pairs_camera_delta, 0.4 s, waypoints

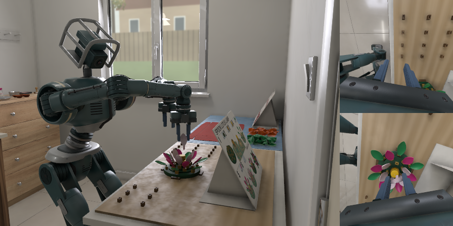R 61 112 1328, 2 99 15, 99 -4 15, 31. L -4 65 1610, 1 99 17, 84 9 -53, 41. Base. Camera 496, 0 -99 -17

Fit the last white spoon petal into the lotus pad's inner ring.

R: position x=+9 y=+40 z=+30 rotation rx=+0.3 ry=+28.0 rz=+5.2 grip=-5 | L: position x=+0 y=+0 z=+0 rotation rx=-0.1 ry=+0.5 rz=-0.2 | base forward=+0 left=+0 turn_left=+0.0
